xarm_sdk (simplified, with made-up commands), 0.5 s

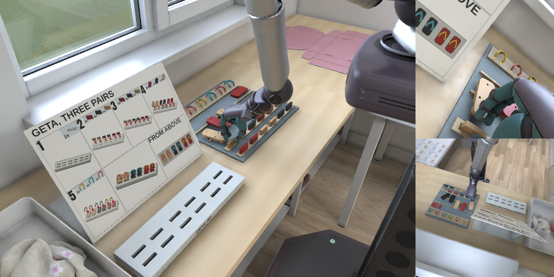R 442 69 46, 5 -1 -100, 99 -10 5, 19, tips 15 30 124, 24 64 126, 6 64 125, -9 40 66, -21 39 60. Base. Camera 58 839 703, 41 -67 -61, -85 -52 0
arm.set_servo_cartesian([441.5, 69.3, 45.6, 177.2, 0.1, 84.2])
arm.set_gripper_position(168)
arm.move_thumb(15.1, 30.0, 124.4)
arm.move_index(23.6, 64.3, 125.8)
arm.move_middle(6.4, 63.6, 125.4)
arm.move_ring(-9.4, 40.3, 65.7)
arm.move_little(-21.3, 39.0, 60.0)
base.move(0.0, 0.0, 0.0)

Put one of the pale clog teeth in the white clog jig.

arm.set_servo_cartesian([442.2, 68.9, 34.9, 177.3, -0.1, 84.2])
arm.set_gripper_position(117)
arm.move_thumb(15.1, 34.9, 124.4)
arm.move_index(23.6, 58.2, 125.8)
arm.move_middle(6.5, 58.6, 125.4)
arm.move_ring(-9.5, 40.3, 65.7)
arm.move_little(-21.1, 39.8, 59.6)
base.move(0.0, 0.1, 0.0)
